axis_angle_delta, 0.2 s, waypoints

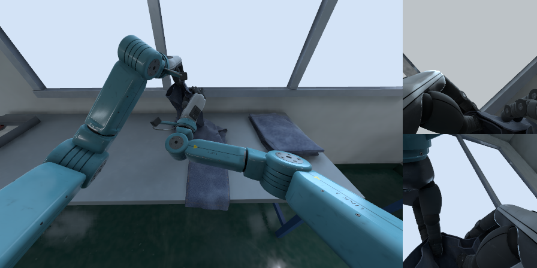R 644 43 348, 97 24 0, 19 -76 62, 7, tips 16 37 123, 21 59 125, 4 60 125. L 674 78 378, 48 -14 -86, -86 12 -50, 0, tips 17 -40 125, 22 -53 126, 6 -47 126. Base. Head 0 40. Camera 159 0 556, 77 0 -64, 0 -100 0

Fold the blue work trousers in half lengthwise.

right position: -0.1 0.0 -0.1; gripper: 0.4; thumb: -0.1 0.1 0.1; index: 0.0 -0.4 0.0; middle: 0.0 -0.4 0.0
left position: 0.0 0.0 0.0; thumb: 0.2 -3.2 -1.5; index: -0.3 2.2 -1.1; middle: -0.1 1.0 -0.6
base: 0.0 0.0 0.0
